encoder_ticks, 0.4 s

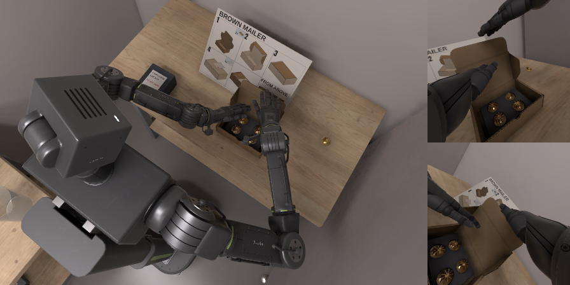R joints 20 51 -35 116 42 -44 14, 516 -173 227, 26 16 -95, 81 50 30, 26, tips 47 87 62, 22 121 81, 3 131 84, -14 119 85, -33 103 71. L joints 45 23 -87 100 -1 -43 98, 461 -100 148, 6 -55 -83, -96 20 -21, 25, tips 47 -87 63, 22 -120 81, 4 -129 86, -15 -122 81, -33 -101 74. Torso joints 921. Base. Camera 75 -285 1200, 26 19 -95, 58 -82 -1
2276,2623,1653,3363,2521,1546,2209,26,47,87,62,22,121,81,3,131,84,-14,119,85,-33,103,71,2559,2311,1064,3187,2037,1559,3165,25,47,-87,63,22,-120,81,4,-129,86,-15,-122,81,-33,-101,74,921,0,0,2048

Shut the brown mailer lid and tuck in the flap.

2343,2536,1620,3295,2496,1513,2196,26,46,87,63,22,122,80,3,131,83,-15,122,82,-33,103,71,2612,2266,984,3152,1953,1488,3072,25,47,-87,63,22,-120,81,4,-129,86,-15,-122,82,-33,-103,71,921,0,0,2048
